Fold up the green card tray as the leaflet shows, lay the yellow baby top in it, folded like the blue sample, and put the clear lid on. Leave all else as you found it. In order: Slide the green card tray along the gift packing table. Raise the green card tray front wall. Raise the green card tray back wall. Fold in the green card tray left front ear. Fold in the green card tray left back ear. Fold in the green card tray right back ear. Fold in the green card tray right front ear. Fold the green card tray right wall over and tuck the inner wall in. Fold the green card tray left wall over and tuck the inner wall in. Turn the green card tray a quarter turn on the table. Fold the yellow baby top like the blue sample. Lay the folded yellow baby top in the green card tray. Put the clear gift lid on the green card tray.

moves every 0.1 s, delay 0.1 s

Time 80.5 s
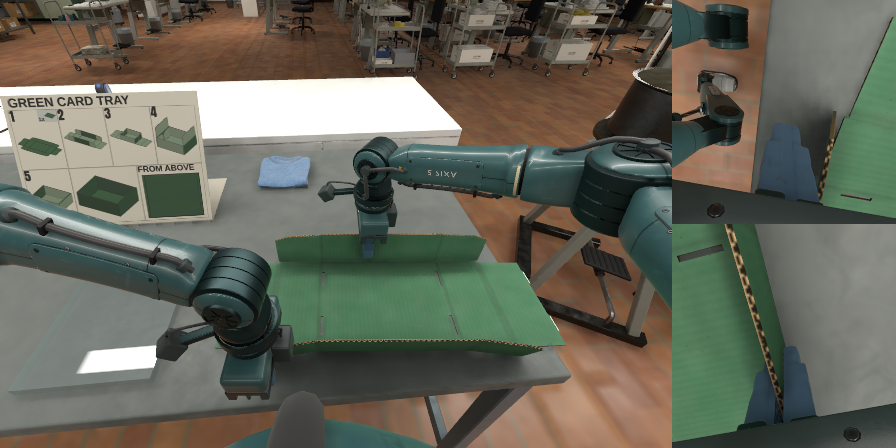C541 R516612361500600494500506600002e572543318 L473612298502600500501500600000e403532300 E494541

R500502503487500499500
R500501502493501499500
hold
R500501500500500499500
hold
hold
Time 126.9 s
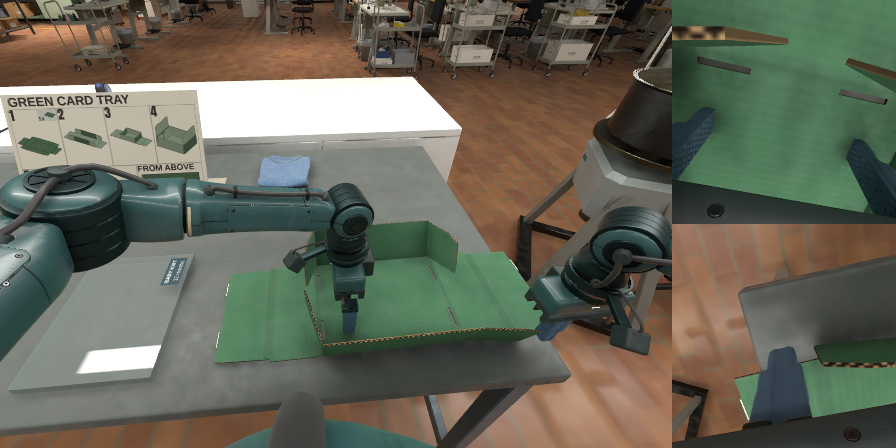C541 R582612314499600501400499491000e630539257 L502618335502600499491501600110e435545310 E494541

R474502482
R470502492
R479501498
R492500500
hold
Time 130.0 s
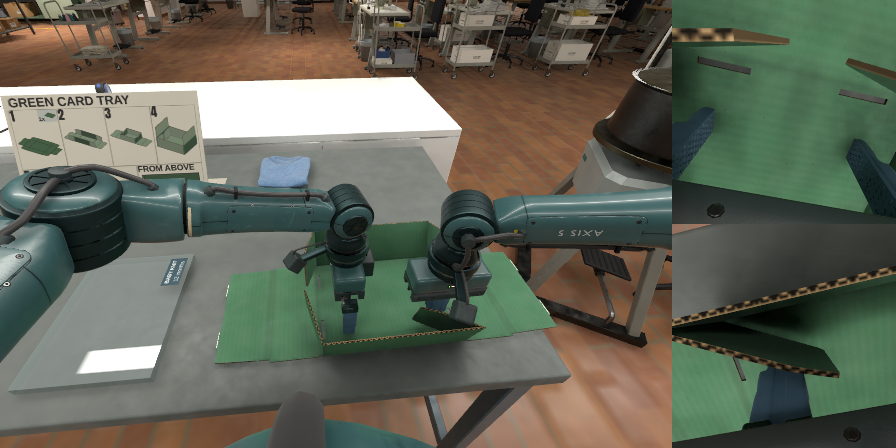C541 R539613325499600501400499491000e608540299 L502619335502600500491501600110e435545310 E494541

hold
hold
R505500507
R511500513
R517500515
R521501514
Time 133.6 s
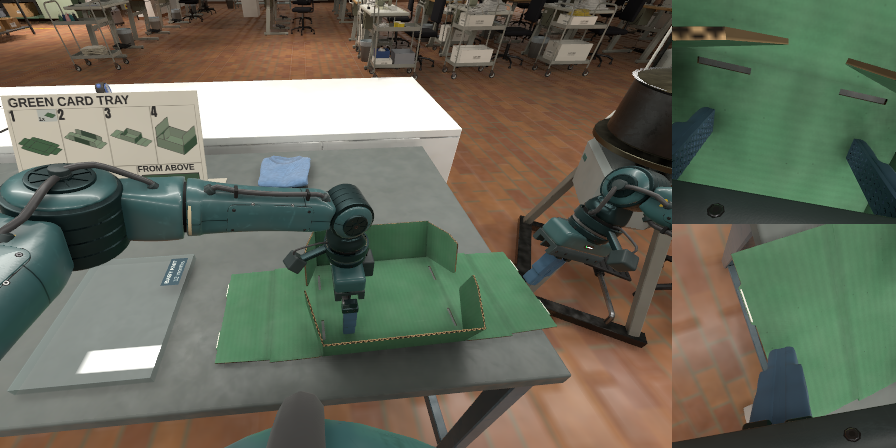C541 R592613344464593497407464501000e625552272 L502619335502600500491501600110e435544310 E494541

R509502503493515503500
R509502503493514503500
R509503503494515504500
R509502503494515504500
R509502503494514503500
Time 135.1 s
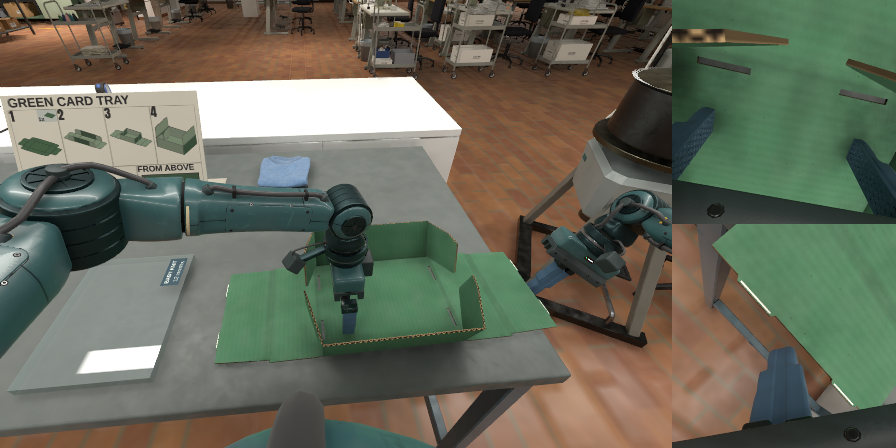C541 R597624346450587496419455538000e622558275 L502619335502600500491501600110e434544310 E494541

R493498500
R495494500
R497489501
R496485501
R494480500500500501500
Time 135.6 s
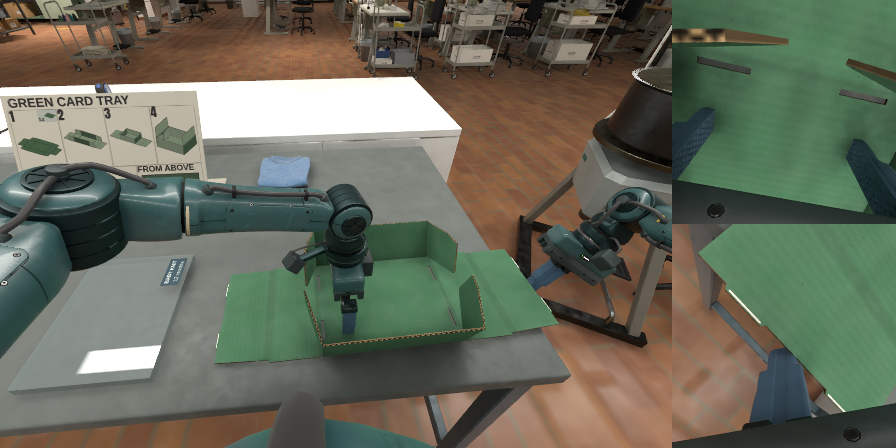C541 R595620346451587496419456538000e622556274 L502619335502600500491501600110e434544310 E494541

R493476500
R491474499500499501500
R489474498501498500500
R487474498501498500500
R485473498501498501500
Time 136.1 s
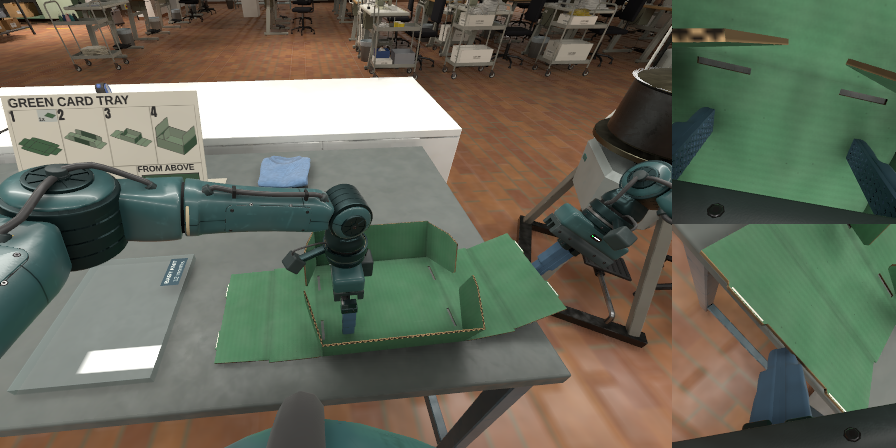C541 R591606345451587497418455536000e624552272 L502619335502600500491501600110e434544310 E494541

R483473499501497501500
R481475498502496501500
R479476499503495501500
R478478498503494500500
R476480498503493500500
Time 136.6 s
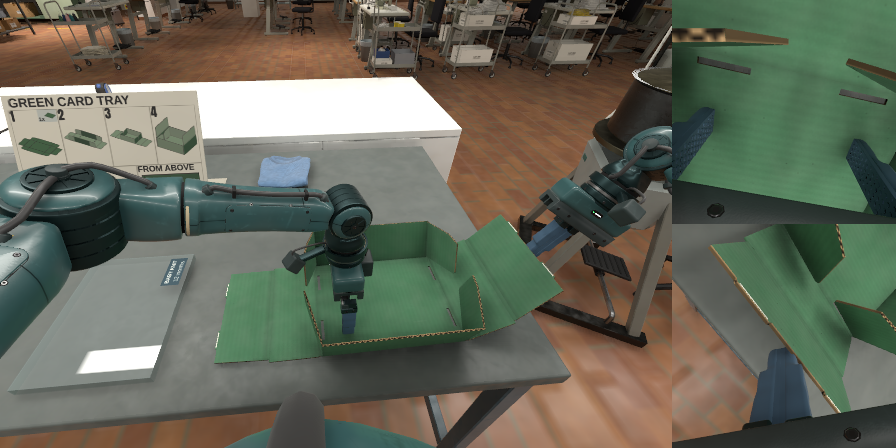C541 R582594344450587497417453529000e625550272 L502619335502600500491501600110e434544310 E494541

R474482498504492501500
R472484498505491501500
R471487498505490501500
R471492498505490501500e496500508
R472496498506490501500e496500508
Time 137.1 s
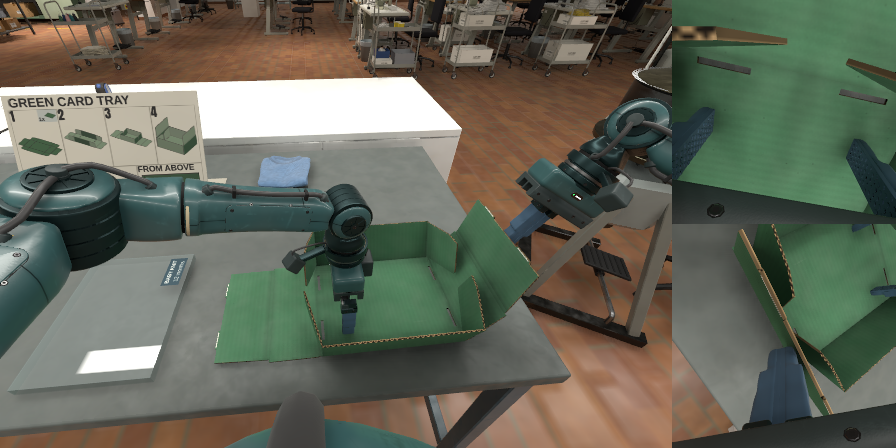C541 R566584343450587496414451509000e623550277 L502619335502600500491501600110e434544310 E494541

R474500498505491499500
R476503498505492497500
R478505499504494495500
R482505500503496494500
R489503500
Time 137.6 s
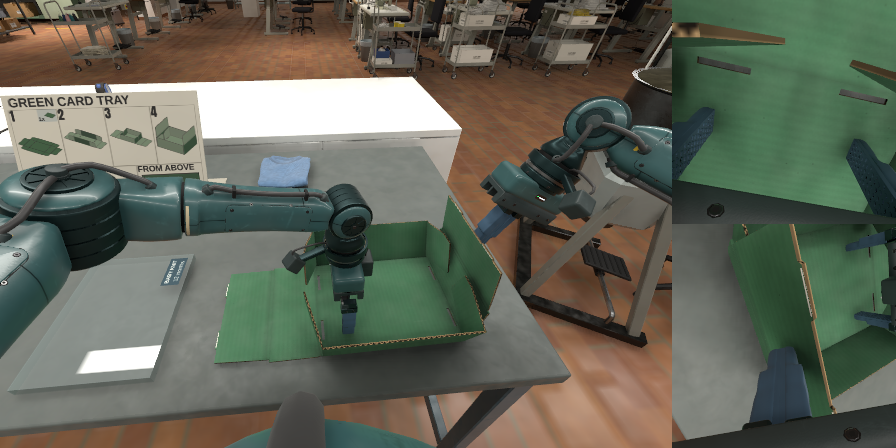C541 R554585342455589497411455494000e620551281 L502619335502600500491501600110e434544310 E494541

R496501500500499499500
hold
R500501501
R500501501500500500540
R499503501500500498540
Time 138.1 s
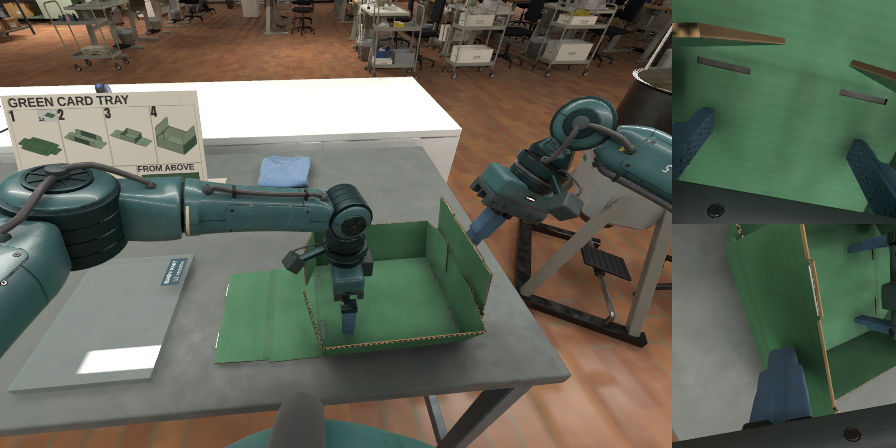C541 R552585342457590497410457492000e619551283 L502619335502600500491501600110e434544310 E494541

R499504501501500495540
R499505501501500494540
R499505501500500494540
R499504501500500494540
R499504501501500494540
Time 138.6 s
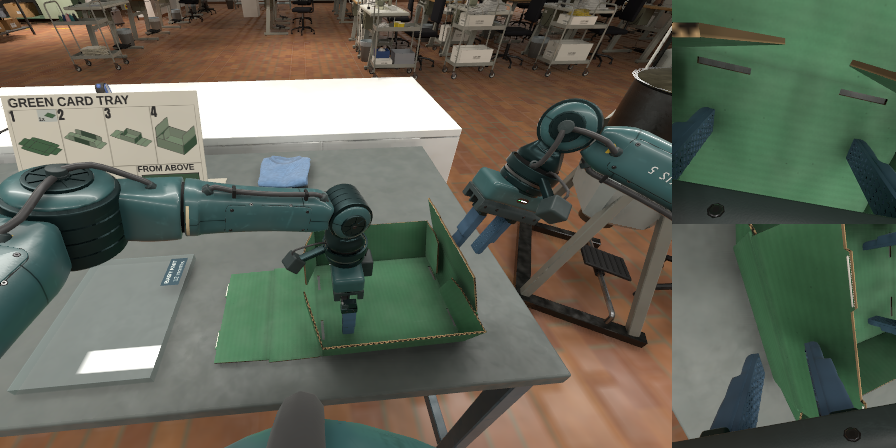C541 R552587342466594497406466492039e617551285 L502619335502600500491501600110e434544310 E494541

R499505501501500494532
R498505501501500494500
R498505501500500494500
R498505500500500495500
hold
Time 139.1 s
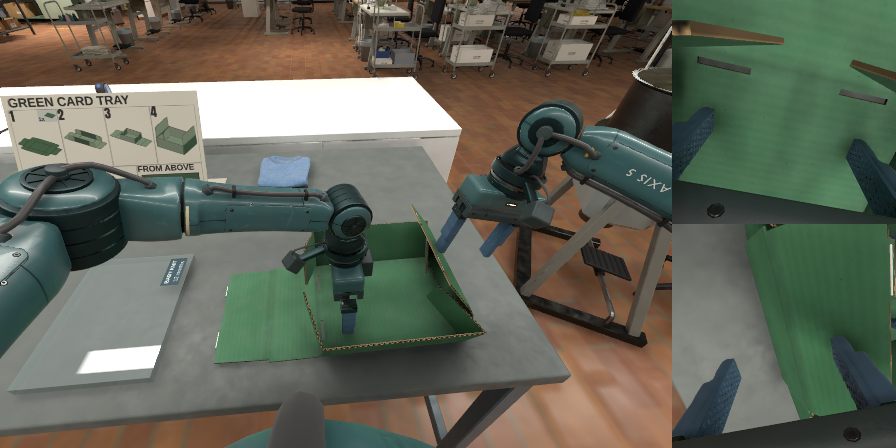C541 R552589342477597499403477491076e615552289 L502619335502600500491501600110e434544310 E494541

R500503501500500498500
R501503501
hold
R500504500
R497506500500500495500
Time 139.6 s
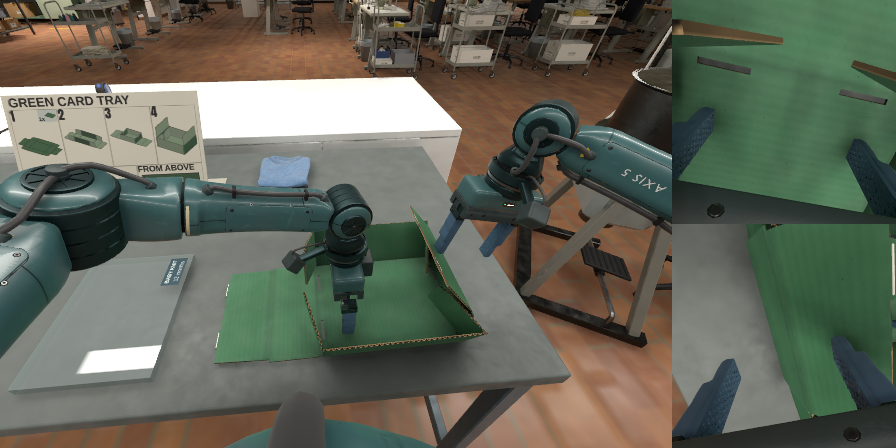C541 R552589342478598499403478491076e615552289 L502619335502600500491501600110e434544310 E494541

R494508500501500490500
R492511500501500489500
R492513501500500489500
R494513501500500490500
R497513501501501492500
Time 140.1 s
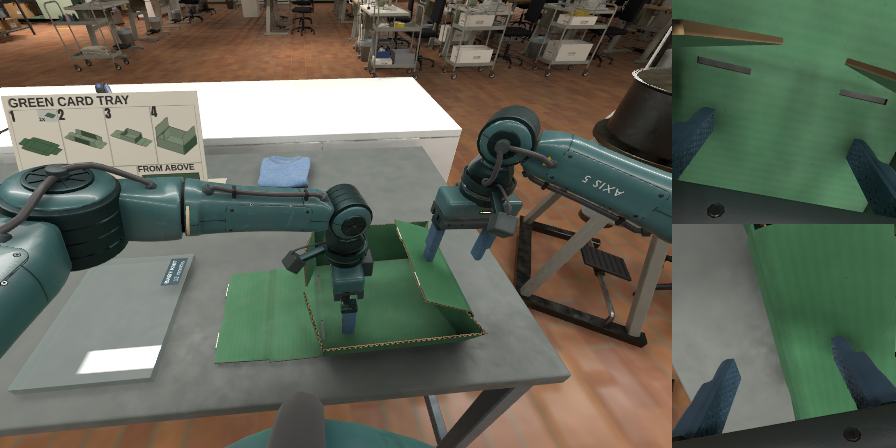C541 R548593342494600500401494490076e610553295 L502619335502600500491501600110e434544310 E494541

R499513501
R500515501
R500514501
R501513501499500497500
hold
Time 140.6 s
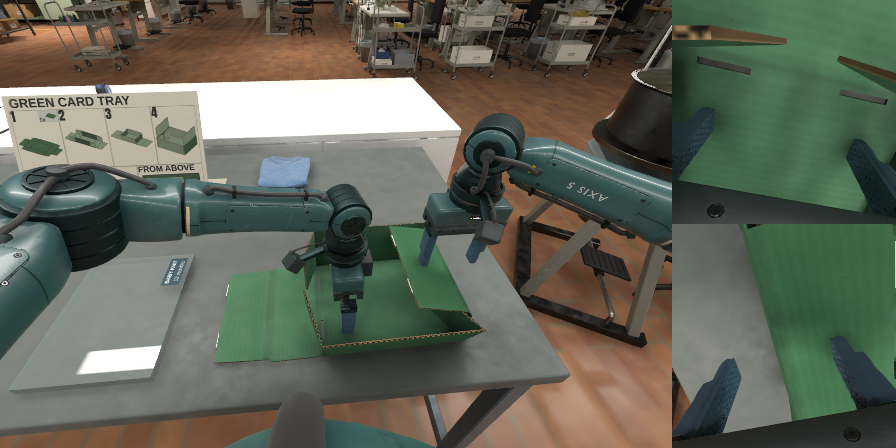C541 R546595342496600501401496490075e608554297 L502619336502600500491501600110e434544310 E494541

hold
R502510501
R503507501
R503505501
R503504501
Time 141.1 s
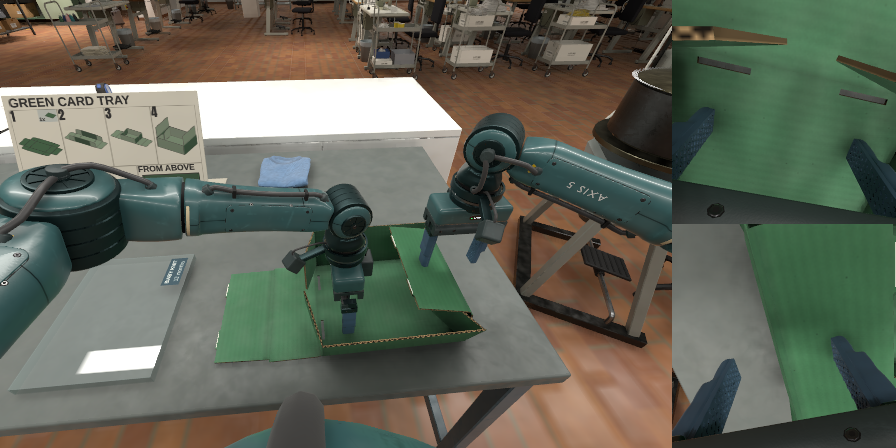C541 R547595342497600501401497490076e608553297 L502619335502600500491501600110e435544310 E494541

R503504501
hold
hold
L498494499500499501460
L499481499500499501460
R502504500500501498500 L502470499501500500460
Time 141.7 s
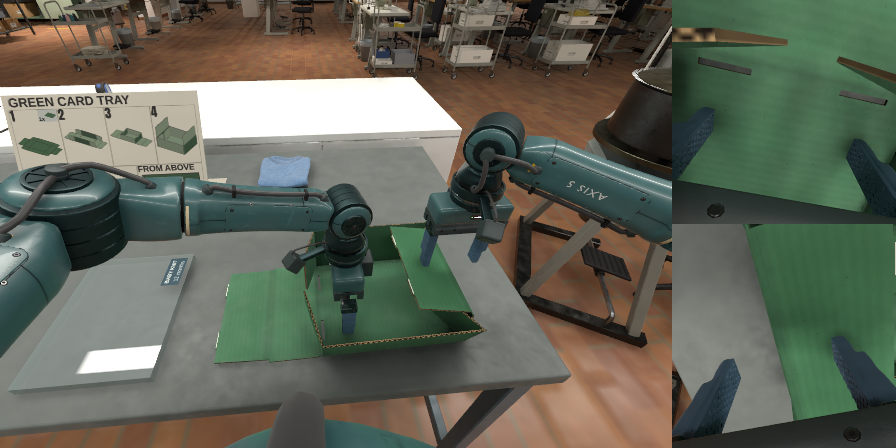C541 R547595341498600500401498490076e608553296 L502616335502600499490501600102e434542310 E494541

L502469496502500500460
L502471493503500500460e497480500
L503472492503500500464e497477499
L503471492503500501500e500479499
L503472491503500501500
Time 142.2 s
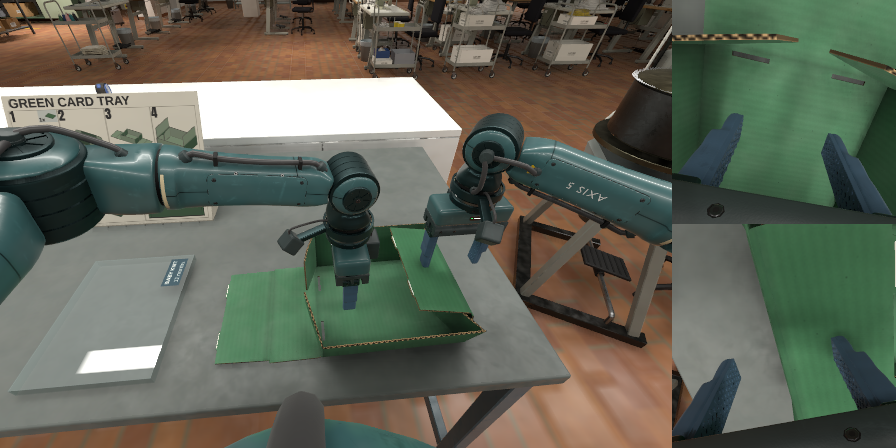C541 R547595341498600501400498491076e608553296 L503601331502600504490496599057e432532310 E494541

L503481489504500500500
L503492486504500500500
L504497480505500501500
L504496475507500501500
L504495471507500501500
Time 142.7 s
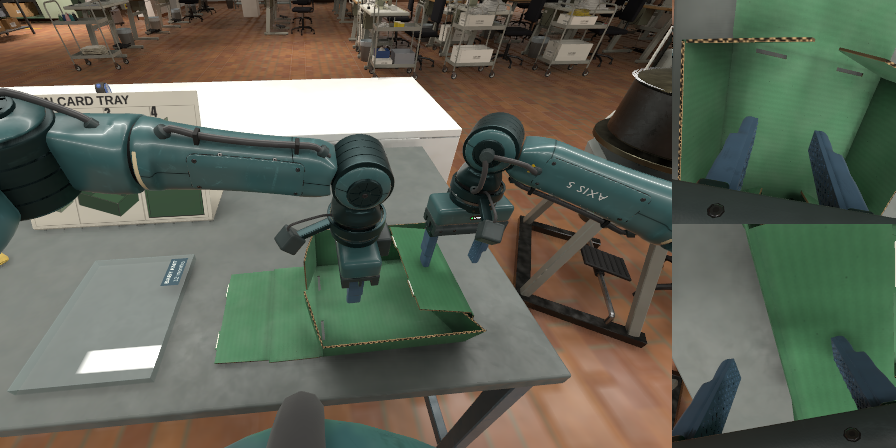C541 R547595341498600501400498491076e608553296 L504593324501599512490488599044e432527309 E494541

L504497471507500501500
L504502470507500501500
L504506471506500501500e513494500
L503511476505500501500e515496500
L502516483504500501500
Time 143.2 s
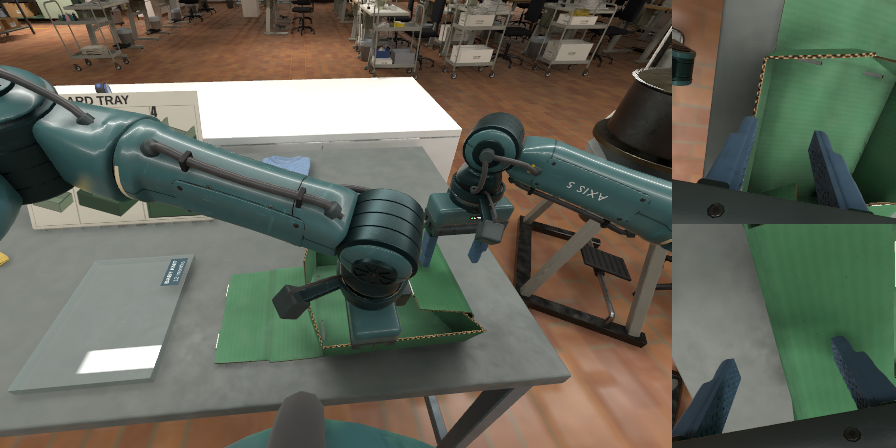C541 R547595341498600501400498491076e608553296 L506593307499596526491474596044e438522309 E494541

L501523495
L500528506501500500500
L500532511
L500531510
L500525508501500500500
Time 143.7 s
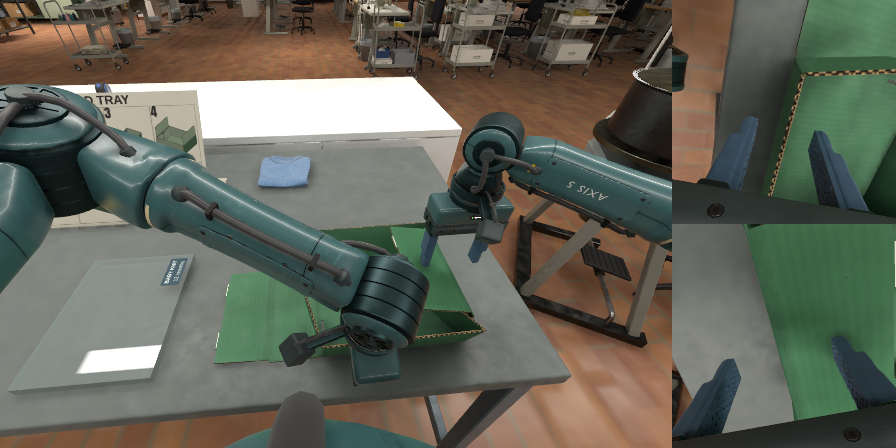C541 R547595341498600501400498491076e608553296 L506605306499595530491470595044e440528310 E494541

L499517506
L499509503
hold
hold
hold
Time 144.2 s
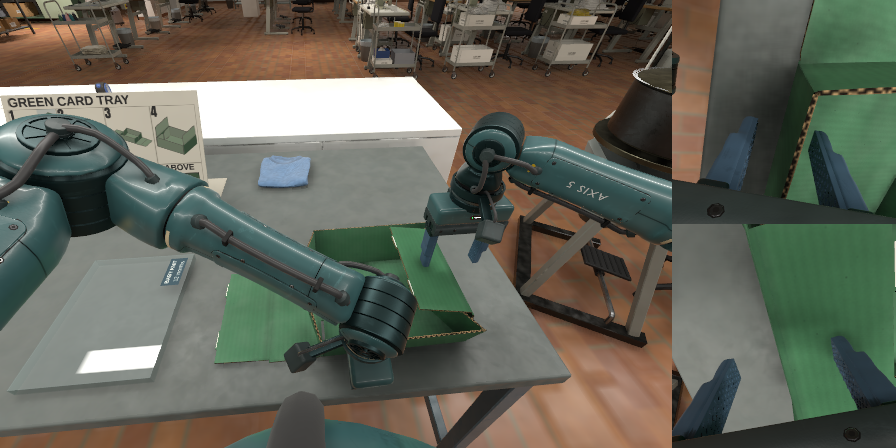C541 R547595341498600501400498491076e608553296 L506613309499595530491470595044e441533310 E494541

L500500500500500500460
L500500500500500500460
L500500501500500500460
L501500501500500500467
hold
hold
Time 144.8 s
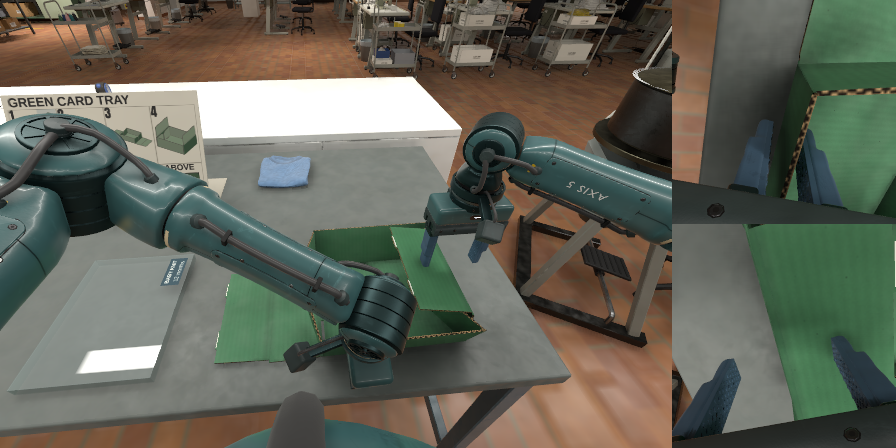C541 R547595341498600501400498491076e608553296 L506613309499595531490469595015e441533310 E494541

hold
hold
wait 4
R503504501 L499501501499500500500
R505504501 L499501501498500500500
R506504501 L499501501496500499500
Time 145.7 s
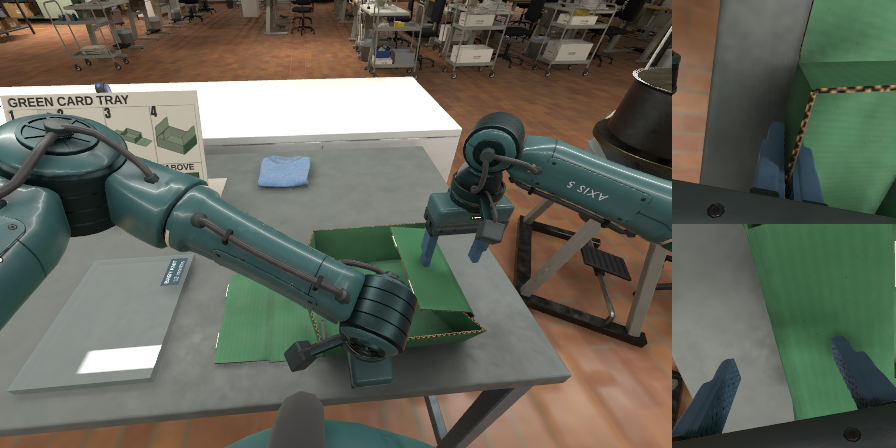C541 R547595341498600501400498490076e608553296 L506613309499595530491470595003e441533310 E494541

R507504501 L499501502494500499500
R507504501 L499501502492500499500
R506504501 L499501502491500499500
R505505501 L499501502490499499500
L499502502489499499500e492505500
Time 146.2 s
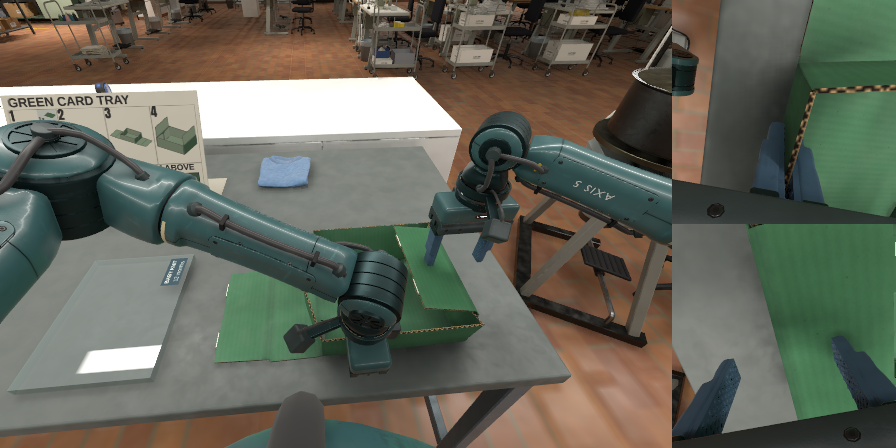C541 R549594342498600501400498490076e609553295 L506613310500599517491483598003e436535310 E494541

L499502502489500499500
R503505501 L500502502490500499500
L500502501493500499500
R502506500 L500502501496499499500
hold
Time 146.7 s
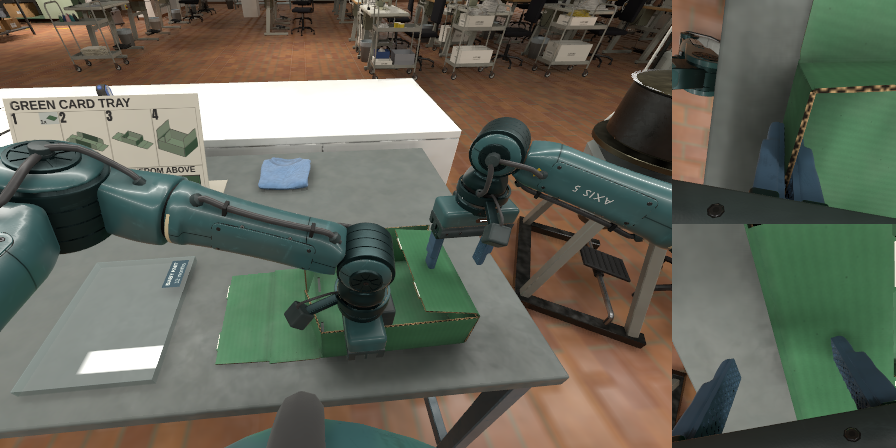C541 R550596342498600501400498490076e609554295 L506614311501600502491498600003e435539310 E494541

L500502500498500500500
hold
hold
R501507500
R500509500
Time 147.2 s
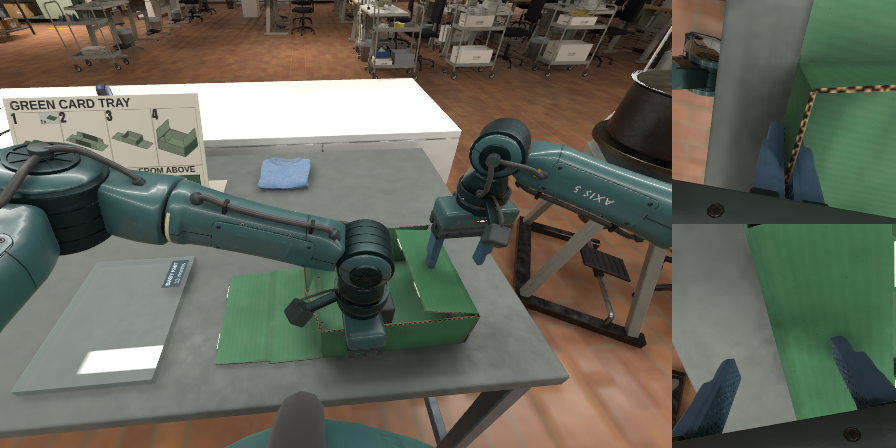C541 R550597342498600501400498491076e609554295 L506614311502600500491500600003e434539310 E494541

R500511500
R501512500
R502513501
R502513501
R502510501
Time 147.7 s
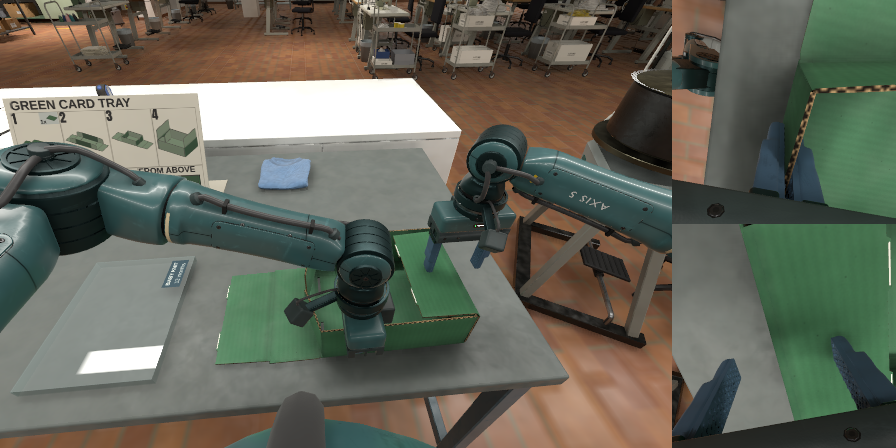C541 R549599342498600501400498490076e609555295 L506614311502600500491500600003e434539310 E494541

hold
hold
hold
R502511500
R502513500
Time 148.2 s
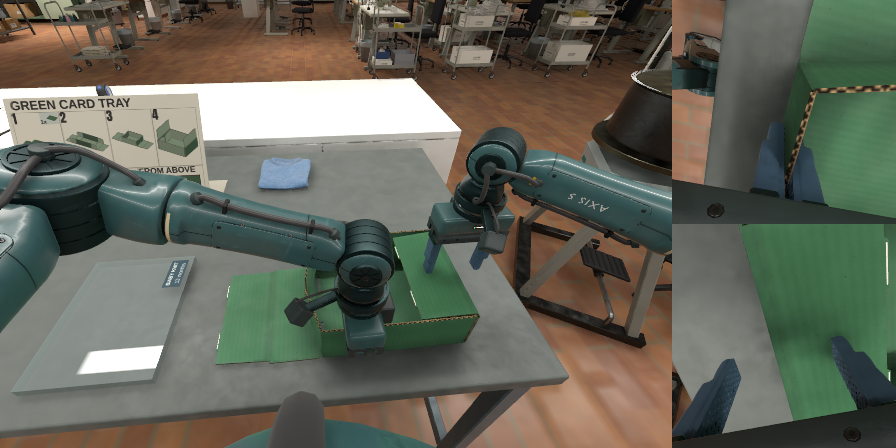C541 R549600342497600501400498490076e609555295 L506614311502600500491500600003e434539310 E494541

R502513500
R502512500
R502514500
R502515500
hold
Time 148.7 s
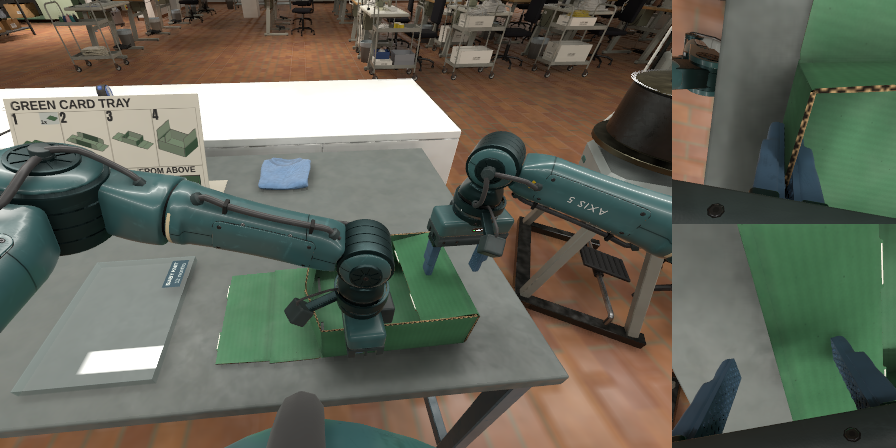C541 R550601342497600501401497490075e610555294 L506614311502600500491500600003e434539311 E494541

hold
R502512500
R502509500
R502506500
R501503500
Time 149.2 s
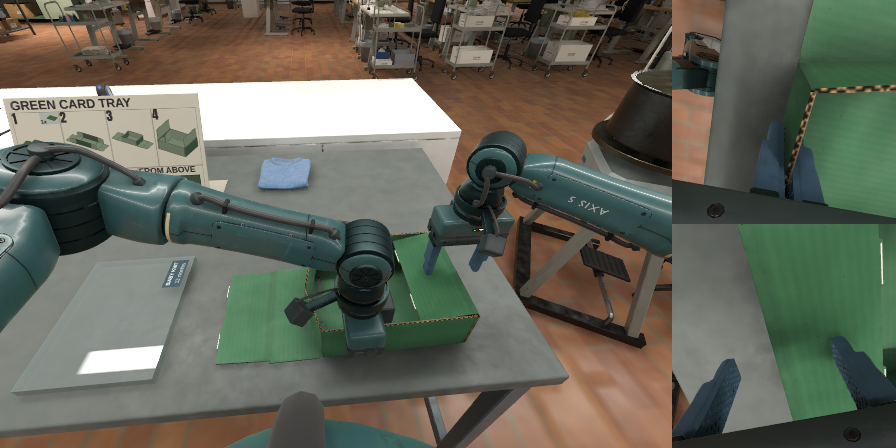C541 R550601342497600501401497490076e610555294 L506614311502600500491500600003e434539310 E494541

R501500500
R502499500500500498500
R501499500
R501500500
hold
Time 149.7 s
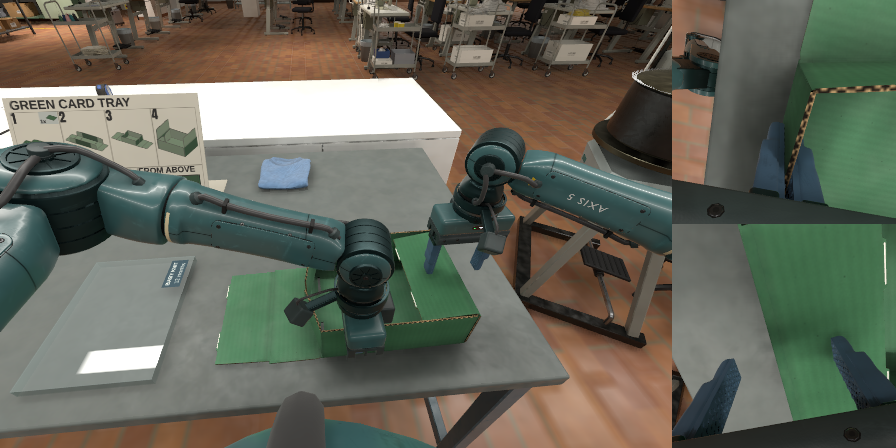C541 R550600342499600501400499491076e609555295 L506614311502600500491500600003e434539310 E494541

hold
hold
L500502500500500500534
hold
hold
hold
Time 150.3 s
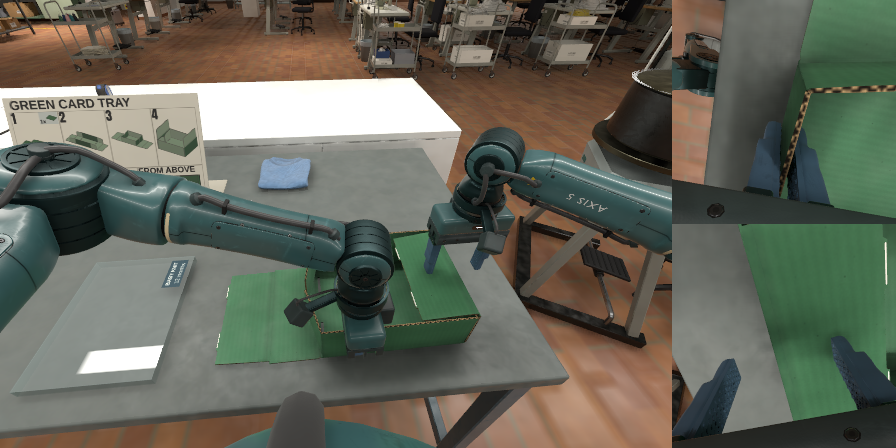C541 R550600342499600501400499491076e609555295 L506615311502600500491500600012e434539310 E494541

hold
hold
hold
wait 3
L500496500
L499488500
